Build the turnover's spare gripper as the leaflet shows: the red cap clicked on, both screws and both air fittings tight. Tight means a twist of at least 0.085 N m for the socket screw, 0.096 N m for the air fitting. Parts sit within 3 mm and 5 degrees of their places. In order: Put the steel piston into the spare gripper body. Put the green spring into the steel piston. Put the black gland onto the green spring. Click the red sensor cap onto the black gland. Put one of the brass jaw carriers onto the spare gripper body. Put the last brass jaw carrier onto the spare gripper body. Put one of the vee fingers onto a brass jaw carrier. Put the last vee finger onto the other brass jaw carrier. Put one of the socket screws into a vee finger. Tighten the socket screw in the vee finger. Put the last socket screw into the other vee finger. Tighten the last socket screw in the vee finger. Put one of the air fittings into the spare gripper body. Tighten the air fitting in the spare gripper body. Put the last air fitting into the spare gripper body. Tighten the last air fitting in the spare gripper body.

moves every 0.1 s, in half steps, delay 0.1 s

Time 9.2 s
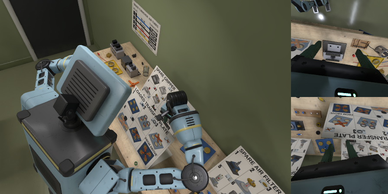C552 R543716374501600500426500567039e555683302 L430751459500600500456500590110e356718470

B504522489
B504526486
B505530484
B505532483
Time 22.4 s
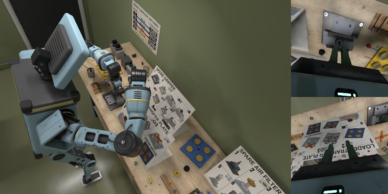C552 R501716405501600500448500586039e493683332 L462769472501600500448501585011e408721528

L498504499
L500504500500500500500
L500506500
L500508500
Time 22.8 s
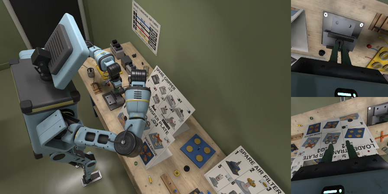C552 R501716405501600500448500586039e493683332 L462770471500600500448500586011e409721527

hold
hold
hold
L500506500
L500514500
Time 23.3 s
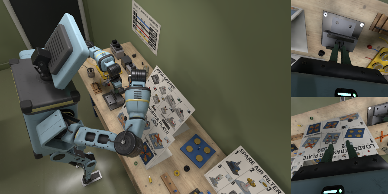C552 R501716405501600500448500586039e493683332 L462771471500600500448500586011e408722527

L500520500
L499520502
L499516502
L500510500
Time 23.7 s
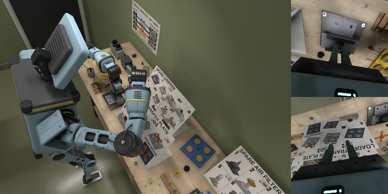C552 R501716405501600500448500586039e493683332 L462776471500600500448500586011e408724527

hold
hold
hold
L500502500500500500510
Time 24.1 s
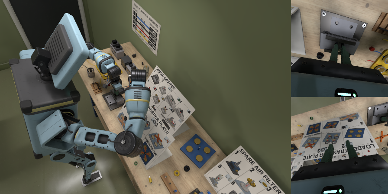C552 R501716405501600500448500586039e493683332 L462776471500600500448500586011e408724527

hold
hold
hold
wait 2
R501518485500504500492 L500476500
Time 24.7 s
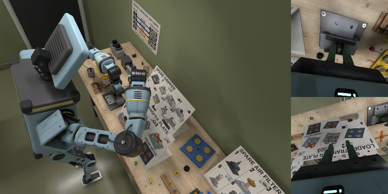C552 R501716405501600500448500586039e493683332 L462777471500600500448500586021e408724527

R501538465499510502500 L496454505e501470507
R502556445499514502500 L482446527e482464524
R503568435500516500500 L465452554
R504580428500520500500 L451462578
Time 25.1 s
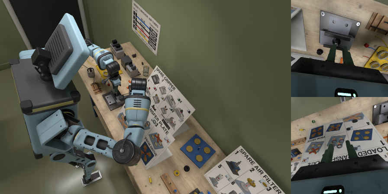C552 R501727395500600500457500590039e490690321 L458766478501600500448500586021e403718532

R504586422500522500500 L442474592
R503588419500522500500 L439478595
R502588417500522500500 L439478593
R504588418500522500500 L441478594
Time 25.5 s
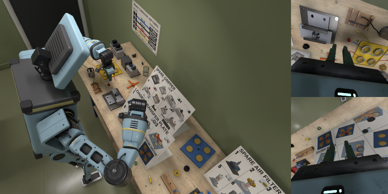C552 R502744380500600500470500595031e484699308 L447761495501600500448500586021e388716542

R504590418500522500500 L440478597e400480532
R504590418500522500500 L438478597e402478524
R503588419500520500500 L440478593e405482516
R504578428500518500500 L445482587
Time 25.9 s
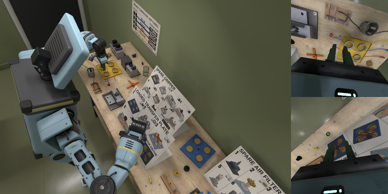C552 R502766359500600500488500599031e467708291 L432756519500600500448500586021e361712550

R503562439498516499500 L450482580
R501546456498512499500 L460486565
R501532471500508500500 L472488549
R502516486500504500500 L485494526
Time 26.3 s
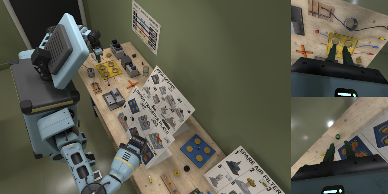C552 R503777349500600500498500600031e460710287 L423753533500600500448500586021e348710550

R503506495
hold
hold
R494512504
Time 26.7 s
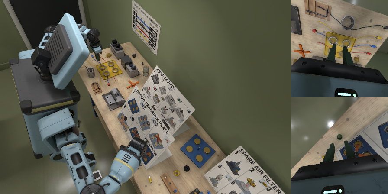C552 R503778348500600500498500600031e460710286 L422752534500600500448500586021e347710550

R489528504
R492540503
R495544502
R497534501
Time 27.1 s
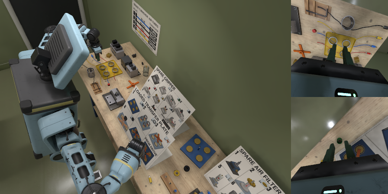C552 R501786349500600500498500600031e461710287 L422752534500600500448500585021e347710550

R500522500
hold
hold
hold
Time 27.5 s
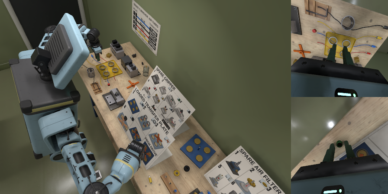C552 R501789349500600500498500600031e462710288 L422752534500600500448500586021e347710550

R500502500
R500504500
R500504500
hold
hold
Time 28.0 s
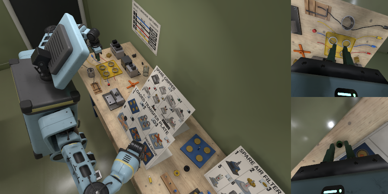C552 R501789349500600500498500600031e462710288 L422752534500600500448500586021e347710550

R500500500500502500494
hold
R500500500500500500494
hold
R500500500500500500494
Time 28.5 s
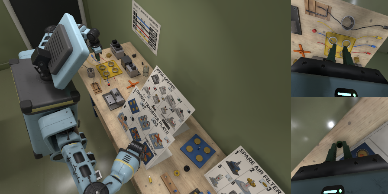C552 R501789349500600500499500600020e462710288 L422752534500600500448500586021e347710550

hold
hold
hold
R500476500500500500494
R500448500
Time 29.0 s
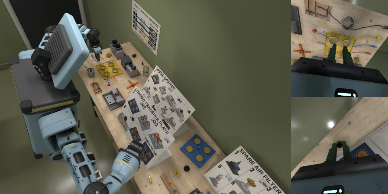C552 R501787349500600500499500600019e461710287 L422752534500600500448500585021e347710550

R497422501e481500489
R496408505e486502491
R487408531500496500500
R476418564500494500500
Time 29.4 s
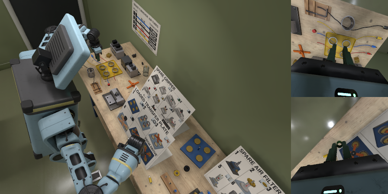C552 R500771350501600500499500600019e459710286 L422752534500600500448500585021e347711550

R465452592499492502500
R458482611499490502500e583478558
R452500617502490501500e587474578
R454500618502490501500
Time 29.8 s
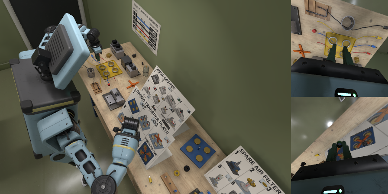C552 R491762374501600500491500600019e476705299 L422752535500600501448500585021e347710550

R453504615501490503500
R452500617502490501500
R451500619502490501500e570480627
R452500617502490501500e557480634
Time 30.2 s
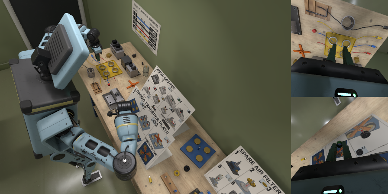C552 R481762399500600500484500599019e493701324 L422752534500600500448500585021e347710550

R453500615500490500500e545486637
R454500618502490501500e530490639
R456500619502490501500
R456500619502488501500
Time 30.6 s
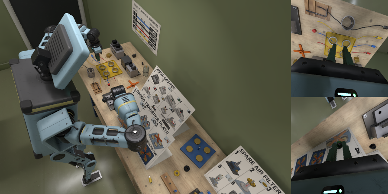C552 R471762425500600500476500597019e501699355 L422752534500600500448500586021e347710550

R465500619503484499500
R472498622503480499500
R481500622500476500500e474498618
R486500620500474500500
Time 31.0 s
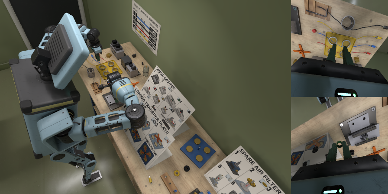C552 R465762451500600499463501593019e497699383 L422752534500600500448500585021e347710550

R490502608503478499500
R491504587503482499500
R497512556503488499500
R500520531500492500500
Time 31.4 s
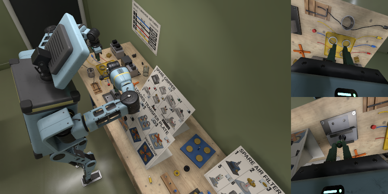C552 R462763471500600500450500587019e490701400 L422752535500600500448500585021e347710550

R501516512500496500500
hold
R503500499
hold
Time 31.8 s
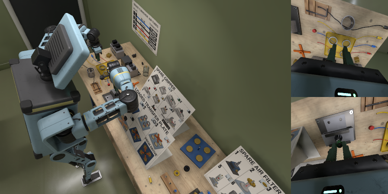C552 R462766472500600500449500586019e489702401 L422752534500600500448500586021e347710550

hold
hold
R500506496
R501512494
R500516496
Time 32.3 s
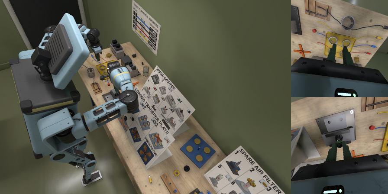C552 R463766472500600500449500586019e490702401 L422752534500600500448500586021e347710550

R501516498
R501514498
R500510500
R500508500
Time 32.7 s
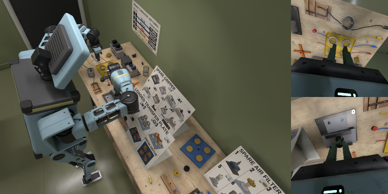C552 R463770471500600500449500586019e490704400 L422752534500600500448500585021e347710550

R500508500
R500506500
hold
hold
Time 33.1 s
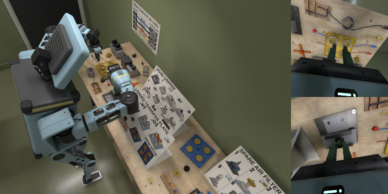C552 R463771471500600500449500586019e490705401 L422752534500600500448500585021e347710550

R500512500
R500524500
R500532500
R502532501
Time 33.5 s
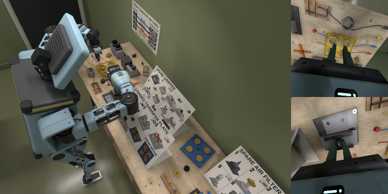C552 R463774471500600500449500586019e490707401 L422752534500600500448500585021e347710550

R500528500
R500516500
R500506500
R500502500
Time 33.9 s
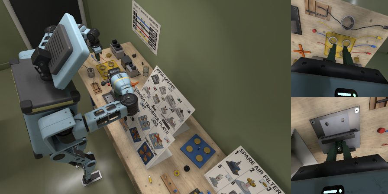C552 R463779471500600500449500586019e490710401 L422752534500600500448500586021e347710550

hold
hold
R500500500500500500510
hold
hold
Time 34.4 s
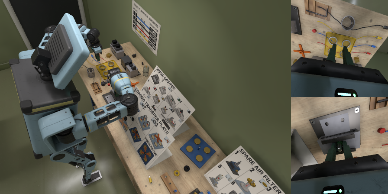C552 R463780471500600500449500586028e490710401 L422752534500600500448500586021e347710550

hold
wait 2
R500476500
R496448498
R483430489500504500500
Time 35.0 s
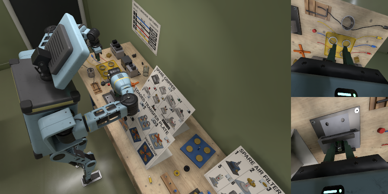C552 R463776471500600500449500586029e490707401 L422752534500600500448500586021e347710550

R464428478500510500500
R435450460500520500500e502460492
R414480439500526500500
R434498415499532502500
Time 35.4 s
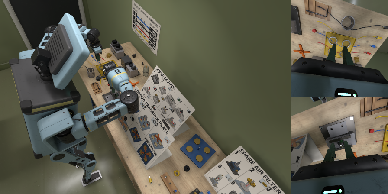C552 R452763465501600500458500591029e491699399 L422752534500600500448500586021e347710550

R473504396499536502500
R518508389499536502500
R550510391499532502500
R566510392499530502500e530500370
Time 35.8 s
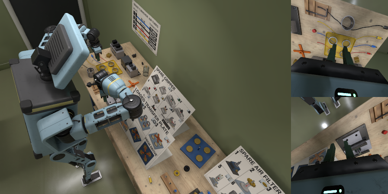C552 R448764445500600501480499598029e496699387 L422752535500600500448500586021e347710550

R566510392498530499500
R563508393498532499500
R563510393499532502500
R565510394500530500500
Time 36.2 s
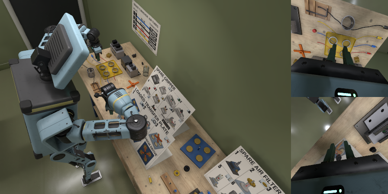C552 R463766419500600501506499600029e500700348 L422752534500600500448500586021e347710550

R566510392498530499500e466508355
R566508392498530499500
R565506394498530499500
R564508391498530499500
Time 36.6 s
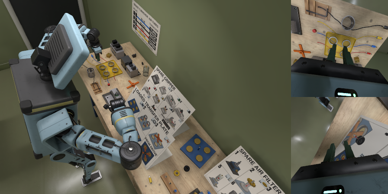C552 R477768395500600501529499596029e490703317 L422752534500600500448500586021e347710550

R564510391500530500500
R566510392500532500500
R565508394498532499500
R565508394498530499500
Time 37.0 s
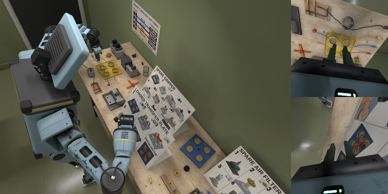C552 R489770375500600501548499588029e476707299 L422752534500600500448500586021e347710550

R565508394498530499500
R565508394500530500500
R565508394500530500500e451510468
R564508391498530499500e462512477
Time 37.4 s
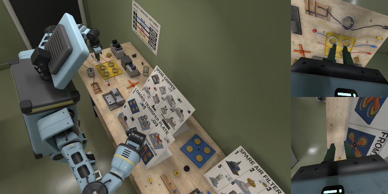C552 R503771351500600501567500574029e461709287 L422752534500600500448500585021e347710550

R562508395498530499500e474508485
R564506395501530498500e485506490
R565508394500532500500
R566510392498532499500
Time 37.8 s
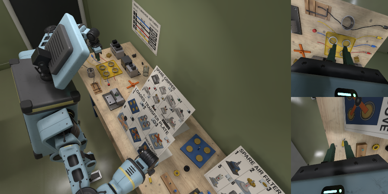C552 R519773325500600501584500555029e454711284 L422752534500600500448500585021e347710550

R565508394498530499500
R566506396498530499500
R565508398498532499500
R557508414498534499500
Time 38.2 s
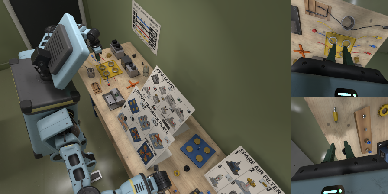C552 R531775304499600501593500536029e457710285 L422752534500600500448500586021e347710550

R547504434498538499500
R529502467499536497500
R514500494499532497500
R505500503498520499500
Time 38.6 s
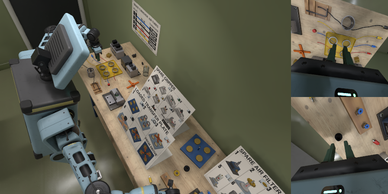C552 R540776289500600500600500507029e465709290 L422752534500600500448500586021e347710550

hold
R502500501500500500500
hold
R501500503
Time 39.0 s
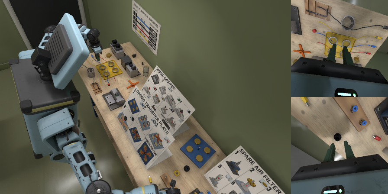C552 R541776289500600500600500501029e465709290 L422752534500600500448500585021e347710550

R499502502500500500505
R494518504
R488536506
R488550506
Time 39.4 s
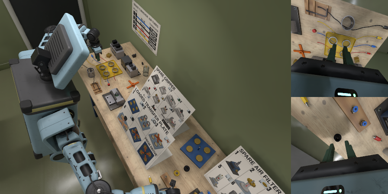C552 R541778290500600500600500501034e465709290 L422752534500600500448500585021e347710550

R494554504
R499542502
R500526500
R500512500
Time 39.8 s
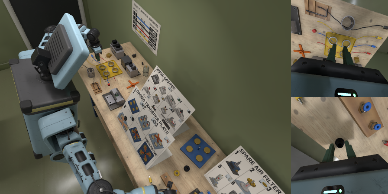C552 R539789290500600500600500501034e466710291 L422752534500600500448500586021e347710550

hold
hold
R500500500500500500492
hold
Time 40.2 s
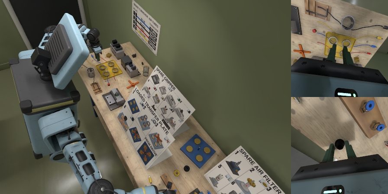C552 R539790290500600500600500501034e466710291 L422752534500600500448500586021e347710550

R500500500500500500492
hold
R500500500500500500492
hold
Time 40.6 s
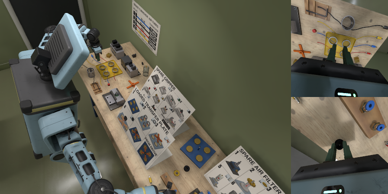C552 R539790290500600500600500501021e466710291 L422752534500600500448500585021e347710550

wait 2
R500476500
R500448500
R498422499
R496408505
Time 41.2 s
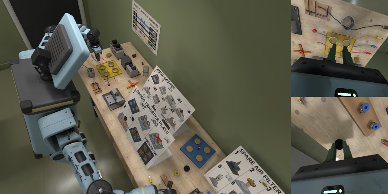C552 R539782290500600500600500501021e464709289 L422752534500600500448500586021e347710550

R483406525500502500500e475500488
R470416552500504500500e473504482
R454450578499508502500e470510483
R444480597501510503500e472508484 Le496492498
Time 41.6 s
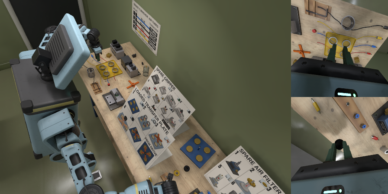C552 R534763298501600500600499499021e458710285 L422752534500600500448500585021e347711550

R438498605501510503500e478508490
R439500608502512501500
R434508608501512503500
R437500607502510501500
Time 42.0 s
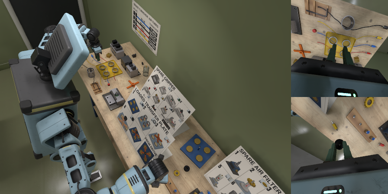C552 R523762318500600499600499491021e454711284 L422753534500600500448500586021e347710550

R436500609502510501500
R436504609502510501500
R438504610502510501500
R436502609503510504500
